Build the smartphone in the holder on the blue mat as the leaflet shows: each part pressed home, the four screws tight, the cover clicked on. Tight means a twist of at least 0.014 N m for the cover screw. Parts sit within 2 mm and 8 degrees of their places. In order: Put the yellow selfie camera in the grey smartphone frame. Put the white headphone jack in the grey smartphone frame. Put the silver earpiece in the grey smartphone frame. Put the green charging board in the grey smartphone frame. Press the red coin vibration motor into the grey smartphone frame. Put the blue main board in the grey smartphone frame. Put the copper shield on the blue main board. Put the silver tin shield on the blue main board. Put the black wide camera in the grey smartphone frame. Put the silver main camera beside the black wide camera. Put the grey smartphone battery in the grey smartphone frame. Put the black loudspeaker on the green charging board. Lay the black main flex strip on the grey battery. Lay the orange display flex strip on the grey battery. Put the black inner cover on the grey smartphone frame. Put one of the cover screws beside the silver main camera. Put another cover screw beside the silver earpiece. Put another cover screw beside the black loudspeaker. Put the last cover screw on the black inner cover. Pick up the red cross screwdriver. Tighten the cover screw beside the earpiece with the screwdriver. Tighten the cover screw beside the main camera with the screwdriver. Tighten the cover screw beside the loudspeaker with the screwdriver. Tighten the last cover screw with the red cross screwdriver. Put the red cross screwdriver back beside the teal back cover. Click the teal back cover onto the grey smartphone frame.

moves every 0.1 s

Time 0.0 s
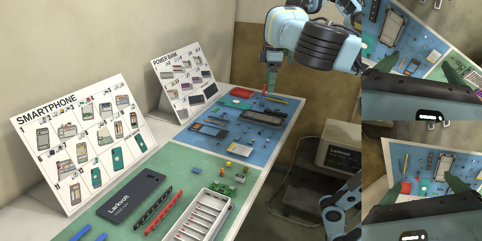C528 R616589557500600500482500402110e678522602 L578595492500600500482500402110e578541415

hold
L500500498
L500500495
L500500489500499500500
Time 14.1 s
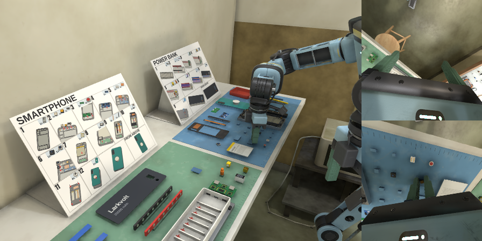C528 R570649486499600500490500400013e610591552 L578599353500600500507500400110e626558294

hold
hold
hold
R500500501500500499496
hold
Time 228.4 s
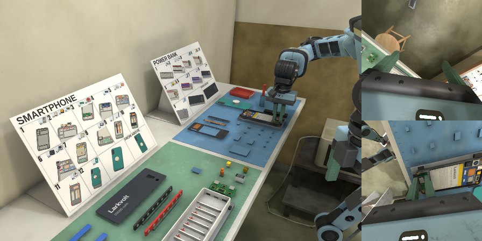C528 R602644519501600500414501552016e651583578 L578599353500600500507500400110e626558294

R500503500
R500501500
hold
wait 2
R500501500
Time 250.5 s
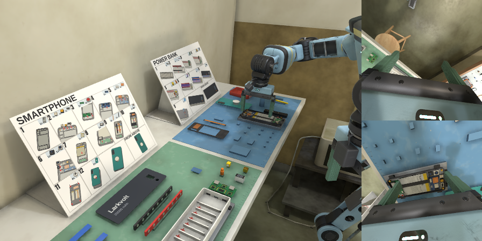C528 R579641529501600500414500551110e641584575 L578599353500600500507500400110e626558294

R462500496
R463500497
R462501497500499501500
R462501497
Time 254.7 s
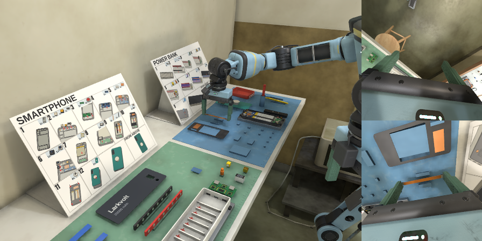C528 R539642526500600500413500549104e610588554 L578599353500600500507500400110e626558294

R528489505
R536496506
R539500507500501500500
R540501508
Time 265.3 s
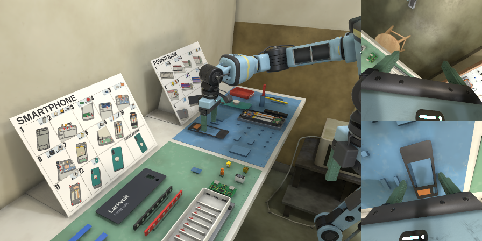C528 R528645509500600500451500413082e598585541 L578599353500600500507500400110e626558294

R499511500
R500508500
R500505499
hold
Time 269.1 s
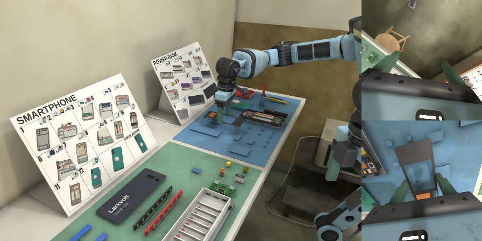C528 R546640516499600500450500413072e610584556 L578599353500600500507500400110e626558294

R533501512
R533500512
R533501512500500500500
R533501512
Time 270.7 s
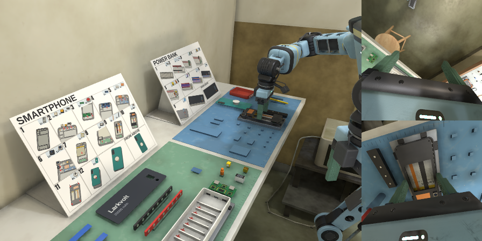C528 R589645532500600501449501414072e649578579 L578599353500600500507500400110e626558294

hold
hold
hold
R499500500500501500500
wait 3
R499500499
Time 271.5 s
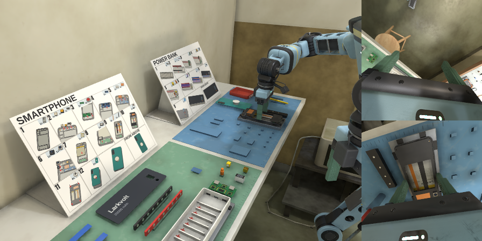C528 R589645532500600501448501415072e649578579 L578599353500600500507500400110e626558294

hold
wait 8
R501500500
hold
hold
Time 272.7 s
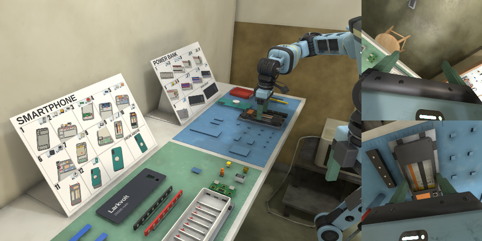C528 R589645532500600501448501415072e649578579 L578599353500600500507500400110e626558294

hold
R501499500
hold
R500500500
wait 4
R499500500
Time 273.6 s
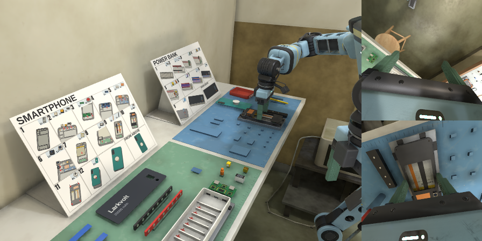C528 R589645532500600501448501415072e649578579 L578599353500600500507500400110e626558294

hold
hold
hold
R500500500500500501514
R500500500500500501507
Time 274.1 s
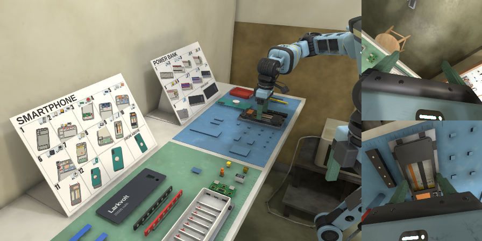C528 R589645532499600501448500415080e649578579 L578599353500600500507500400110e626558294

hold
R501500500500500499496
hold
R500500500500500500500
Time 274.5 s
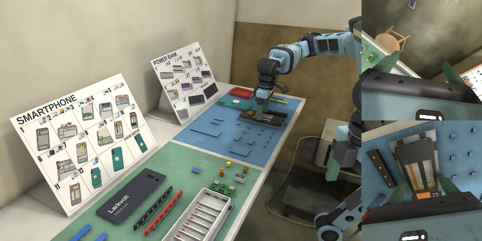C528 R589645532500600501448500415081e649578579 L578599353500600500507500400110e626558294

hold
hold
R500500500500500500496
hold
R499501500
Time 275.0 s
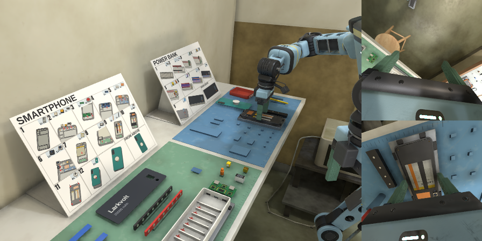C528 R589645532500600501448500415077e649578579 L578599353500600500507500400110e626558294

hold
R500501500
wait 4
R501501500
hold
hold
R500501500500500500497
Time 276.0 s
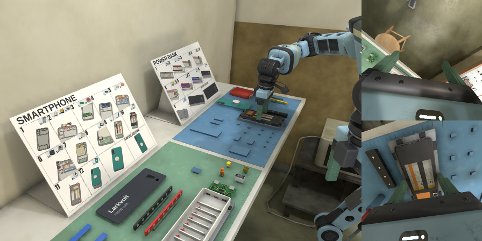C528 R589645532500600500448500415077e649578579 L578599353500600500507500400110e626558294

hold
hold
R500501500500500500497
hold
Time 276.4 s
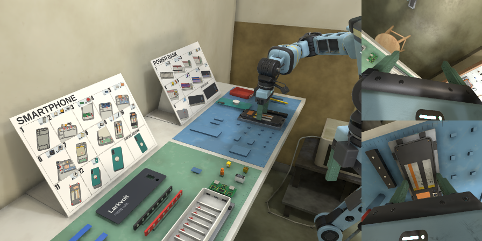C528 R589645532500600500448500415071e649578579 L578599353500600500507500400110e626558294

hold
R500500500
R500499500
hold
R500499500500500500494
hold
R500500500500500500494
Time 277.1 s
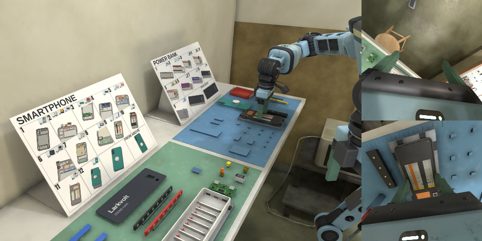C528 R589645532500600500448500415060e649578579 L578599353500600500507500400110e626558294

hold
R500500500500500500494
hold
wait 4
R500500500500500500503
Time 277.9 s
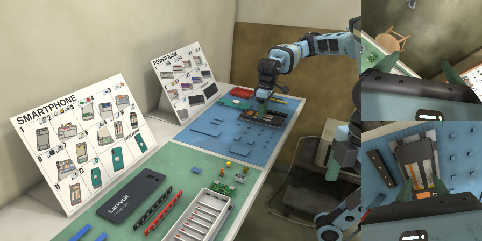C528 R589645532500600500448500415053e649578579 L578599353500600500507500400110e626558294

R500501500
R499501500500500500496
R499502500
R500502500
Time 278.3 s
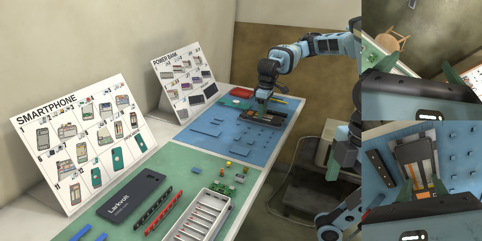C528 R588645532500600500448500415051e649578579 L578599353500600500507500400110e626558294

R501502500
R501502500
R500503500
hold
R501504500
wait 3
R501503500
R501502499
hold
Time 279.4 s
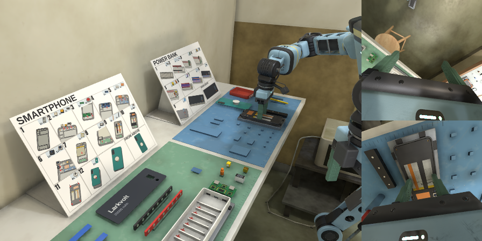C528 R589645532499600501448500415051e649579579 L578599353500600500507500400110e626558294

hold
R501501500
R501499500
R500497500
R499495500500501500494
R500493501500505500500
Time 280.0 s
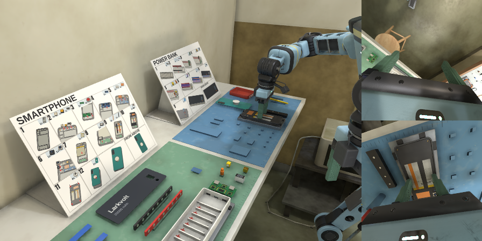C528 R589644532500600500448500415049e649578579 L578599353500600500507500400110e626558294

R500491502500509500500
R500491505500513500494
R500493507500516500500
R501494509500517500494
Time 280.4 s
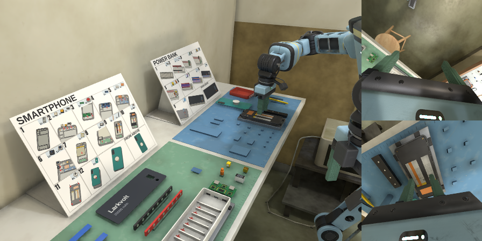C528 R589641534500600500433500426039e650577580 L578599353500600500507500400110e626558294

R501495510500517500500
R501496510500517500497
R500497510500517500500
R500497510500517500500
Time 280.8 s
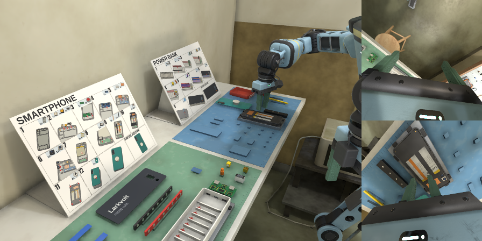C528 R589639538500600500416500446030e653575580 L578599353500600500507500400110e626558294

R501498511500517500500
R502498511500517500500
R501498510500517500500
R501497510500517500500
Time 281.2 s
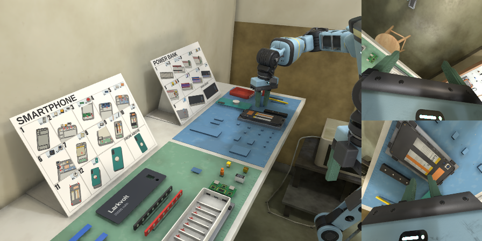C528 R590638543500600500405500469030e656573581 L578599353500600500507500400110e626558294

R501497511500517500500
R500497511500517500500
R500498510500516500500
R501498511500517500500
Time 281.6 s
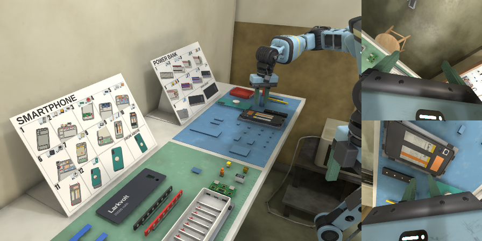C528 R590636547500600500400500494030e658572582 L578599353500600500507500400110e626558294

R501497511500517500500
R501497511500517500500
R501498511500517500500
R502499511500517500500
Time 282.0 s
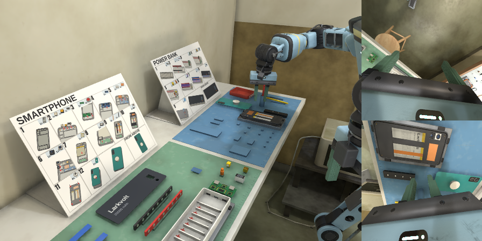C528 R590635552500600500402500521030e661570582 L578599353500600500507500400110e626558294

R503499510500516500500
R503499510500516500500
R503499511500517500500
R504500511500513500500
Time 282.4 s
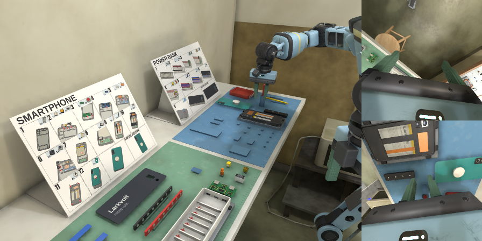C528 R592635557500600500411500545030e664569583 L578599353500600500507500400110e626558294

R504500510500508500500
R505500510500505500500
R505501510
R506501510
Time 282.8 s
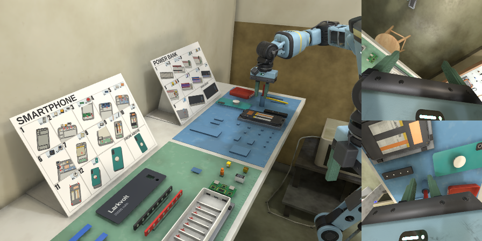C528 R594635561500600500415500552030e667567583 L578599353500600500507500400110e626558294

R506501510
R506501509
R505502509
R506501510
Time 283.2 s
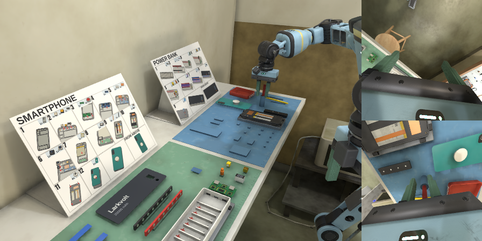C528 R596635565500600500415500552030e670565583 L578599353500600500507500400110e626558294

R506501510
R506501509
R505501508
R504501507
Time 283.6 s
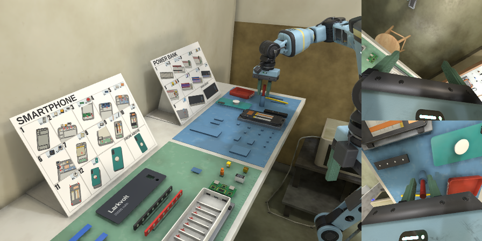C528 R599636569500600500415500552030e673562583 L578599353500600500507500400110e626558294

R503501505
hold
R501500501
R500500501
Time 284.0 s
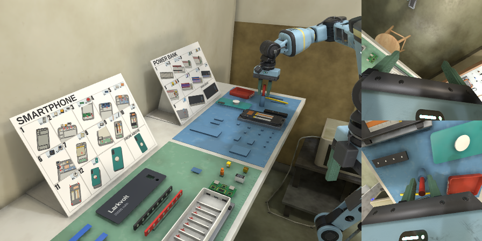C528 R600636571500600500415500552030e673562583 L578599353500600500507500400110e626558294

hold
hold
R500500500
R500500500500500500492
hold
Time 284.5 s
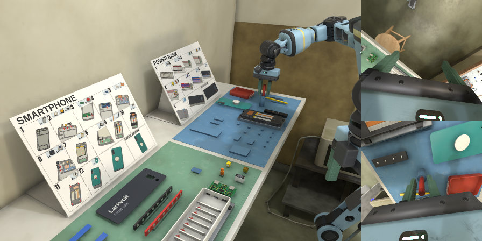C528 R600636571500600500415500552022e673562583 L578599353500600500507500400110e626558294

hold
R500500500500500500492
hold
R500500500500500500494
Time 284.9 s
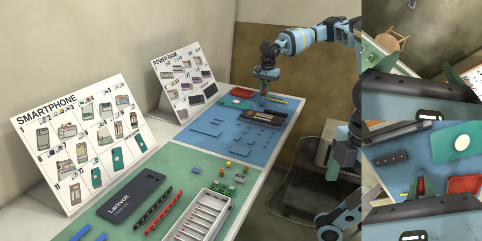C528 R600636571500600500415500552012e673562583 L578599353500600500507500400110e626558294

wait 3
R500500500500500500495
hold
hold
R501499500
R501498500
R501496499
R501494499
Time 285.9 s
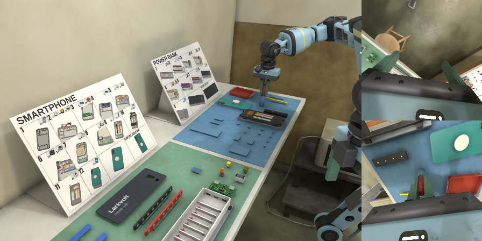C528 R600635571500600500415500552012e674561583 L578599353500600500507500400110e626558294

R500492500
R500490500
R500489500
R500490500
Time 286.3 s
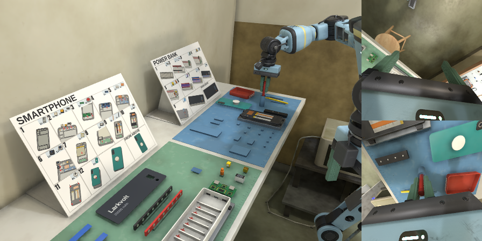C528 R600631571500600500415500552012e674561583 L578599353500600500507500400110e626558294

R500490500
R500489500
R499489500
R500490500
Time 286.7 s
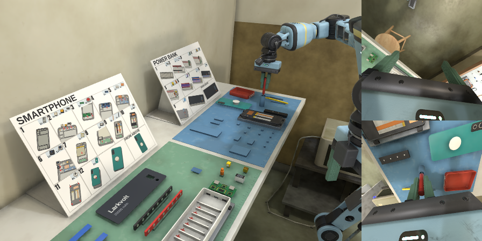C528 R600627571500600500415500552012e675560583 L578599353500600500507500400110e626558294

R500490500
R500489500
R500489500
R500490500500499500500
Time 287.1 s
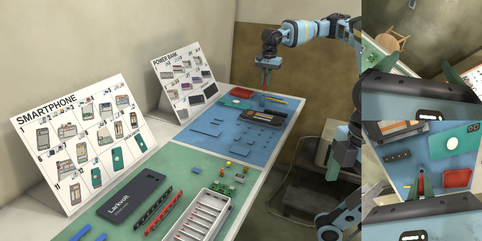C528 R600622571500600500415500552012e675559583 L578599353500600500507500400110e626558294

R500490499500493500500
R500491497500486500500
R501493494500483500500
R501496492500483500500
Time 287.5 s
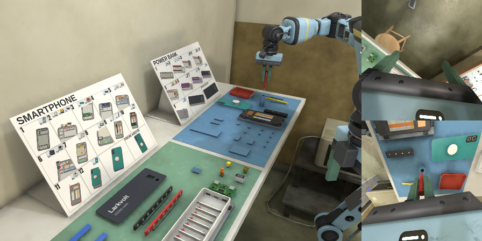C528 R600619570500600500407500537012e676558583 L578599353500600500507500400110e626558294

R501498491500483500500
R501500490500483500500
R501501490500483500500
R501501490500483500500
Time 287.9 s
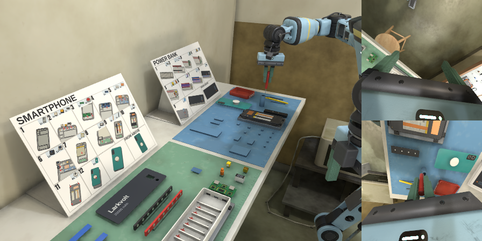C528 R600618566500600500401500512012e675558583 L578599353500600500507500400110e626558294

R501501490500483500500
R501501490500483500500
R501501490500483500500
R501502490500484500500
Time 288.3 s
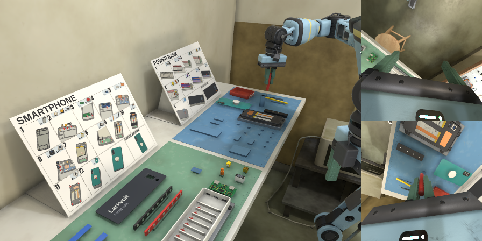C528 R601619561500600500401500485012e675559583 L578599353500600500507500400110e626558294

R501502489500483500500
R501501489500483500500
R501501489500483500500
R500501489500483500500
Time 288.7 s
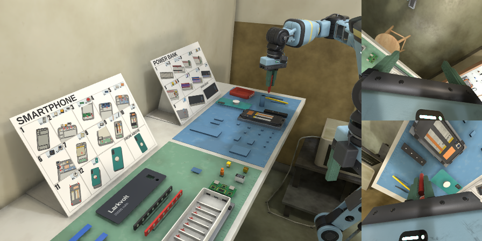C528 R601619556499600500408500460012e674560583 L578599353500600500507500400110e626558294

R500503491500484500500
R501505492500484500500
R501508494500483500500
R501509496500483500500
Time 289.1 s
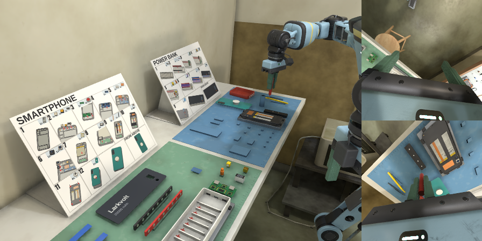C528 R601621553499600500421500438012e672561583 L578599353500600500507500400110e626558294

R501509497500483500500
R500510498500483500500
R500511499500483500500
R500510500500484500500
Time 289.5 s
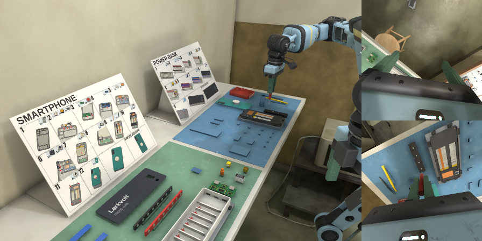C528 R601626552499600500440500420012e672562583 L578599353500600500507500400110e626558294

R500509501500489500500
R500509501500495500500
R500509500
R500507500
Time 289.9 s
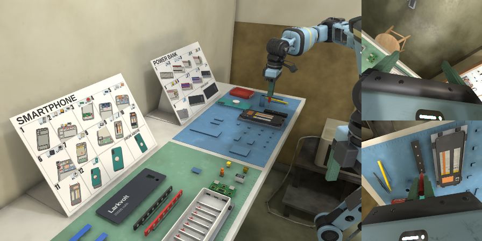C528 R601630552499600500449500414012e671563583 L578599353500600500507500400110e626558294

R500504501
R500502501
hold
hold
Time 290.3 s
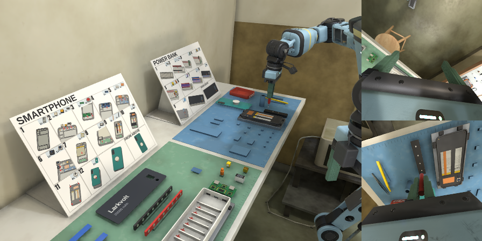C528 R601631552499600500448500414012e671563583 L578599353500600500507500400110e626558294

hold
R500501500
hold
R501501500
R501502500
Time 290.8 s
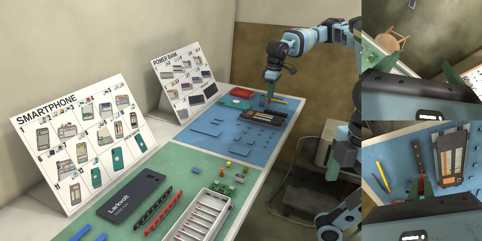C528 R601632552499600500448500414012e671563583 L578599353500600500507500400110e626558294

R500502500
R499502500
R499502500
R500502500
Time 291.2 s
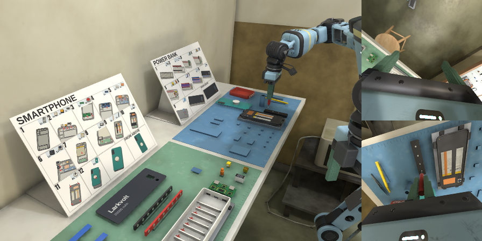C528 R601633552499600500448500414012e671564583 L578599353500600500507500400110e626558294

R500502500
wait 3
R500500500
R500499500
R500498500
R500497500
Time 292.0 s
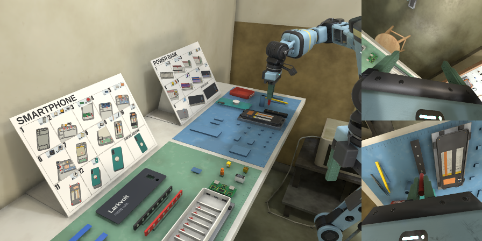C528 R601633552499600500448500414012e671564583 L578599353500600500507500400110e626558294

R500496500
R500496500
hold
R500498500
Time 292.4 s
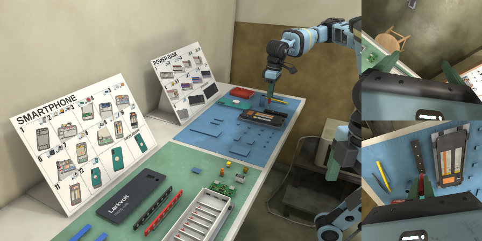C528 R601631552499600500449500414012e671563583 L578599353500600500507500400110e626558294

hold
hold
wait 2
R500501500
R500502500
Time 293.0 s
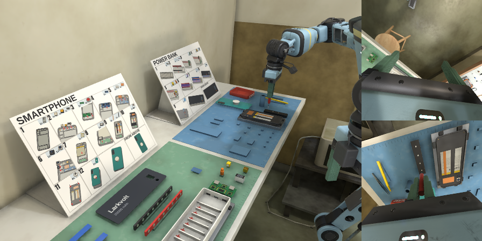C528 R601631552499600500448500414012e671563583 L578599353500600500507500400110e626558294

R500503500
R500503501
R499502501
R499502500
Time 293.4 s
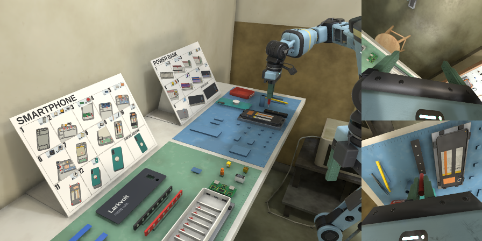C528 R601632553499600500448500414012e671564583 L578599353500600500507500400110e626558294

R500502500
hold
R500501500
hold
hold
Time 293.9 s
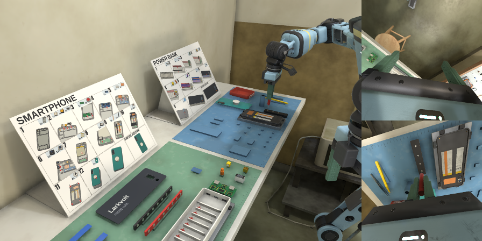C528 R601633553499600500448500414012e671564583 L578599353500600500507500400110e626558294

hold
hold
R500501499
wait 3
R500502500500512500500
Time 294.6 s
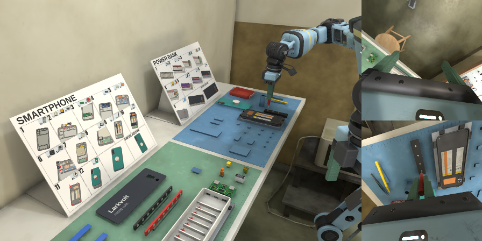C528 R601633552499600501446500416012e671564583 L578599353500600500507500400110e626558294

R500502500500524500500
R500501500500528500500
R500501500499529500500
R500501500499529500500
